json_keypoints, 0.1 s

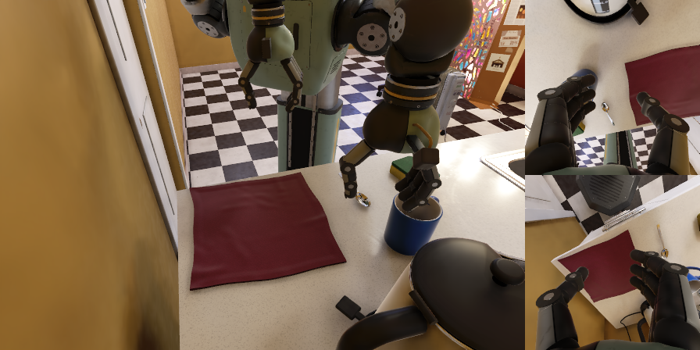R 320 102 1118, 1 6 -100, -40 91 5, 62, tips 0 -46 145, 23 34 147, 0 34 147, -23 34 147. L 449 366 1072, 0 0 -100, 40 -92 0, 62, tips 0 47 145, 23 -33 147, 0 -33 147, -23 -33 147. Camera 833 397 1372, -67 -43 -61, -52 85 -4
{"right": {"points": [318.9, 94.9, 1237.9, 336.3, 64.0, 1116.1, 303.2, 139.1, 1120.1], "thumb": [0.0, -46.0, 145.4], "index": [23.0, 33.9, 146.5], "middle": [0.0, 33.9, 146.5], "ring": [-23.0, 33.9, 146.5]}, "left": {"points": [448.8, 366.3, 1191.9, 465.6, 328.6, 1072.0, 432.7, 403.8, 1071.9], "thumb": [0.0, 46.5, 145.3], "index": [23.0, -33.3, 146.9], "middle": [0.0, -33.3, 146.9], "ring": [-23.0, -33.3, 146.9]}}

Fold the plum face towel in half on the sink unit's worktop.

{"right": {"points": [316.8, 113.7, 1218.1, 333.7, 90.9, 1096.4, 300.5, 152.6, 1100.4], "thumb": [0.0, -36.9, 145.4], "index": [23.0, 29.9, 146.5], "middle": [0.0, 29.9, 146.5], "ring": [-23.0, 29.9, 146.5]}, "left": {"points": [452.5, 348.8, 1177.8, 469.4, 317.7, 1057.9, 436.2, 379.7, 1057.7], "thumb": [0.0, 36.5, 145.3], "index": [23.0, -30.3, 146.9], "middle": [0.0, -30.3, 146.9], "ring": [-23.0, -30.3, 146.9]}}
